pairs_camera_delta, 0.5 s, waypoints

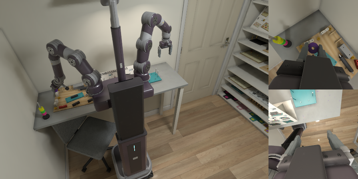R 269 -310 1436, 5 76 65, 94 -25 22, 94. L -699 -3 1437, -53 41 74, 47 -59 66, 34. Base. Camera 1094, -5 -76 -65

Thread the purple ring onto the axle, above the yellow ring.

R: position x=+0 y=+0 z=+1 | L: position x=-39 y=+30 z=-77 rotation rx=-0.6 ry=-8.8 rz=-7.1 grip=-10 | base forward=+0 left=-1 turn_left=+0.0
